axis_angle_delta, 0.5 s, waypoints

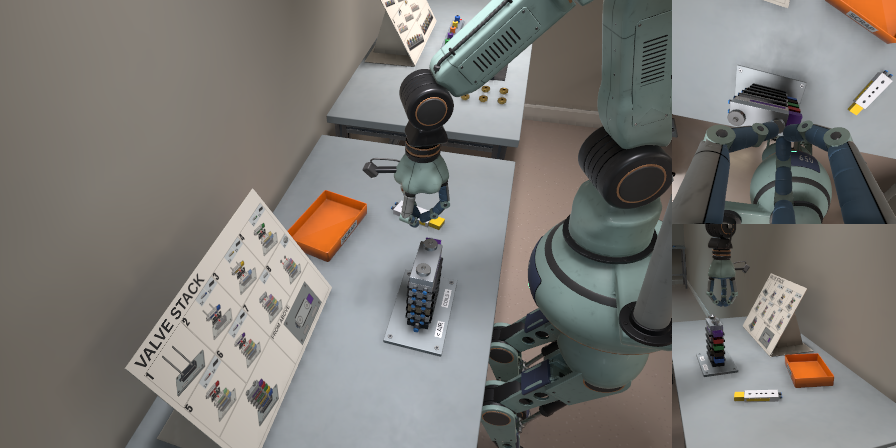R 313 124 234, -1 0 -100, -29 -96 1, 5, tips 0 -15 142, 7 4 140, -7 4 140. Base. Camera 208 827 887, 27 -68 -68, -95 -31 -6

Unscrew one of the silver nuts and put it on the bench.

position: -2.1 1.0 -1.3; rotation: 0.00 0.00 -1.00 32.9; gripper: 3.6; thumb: 0.0 -1.0 0.5; index: 1.5 0.9 0.7; middle: -1.5 0.9 0.7
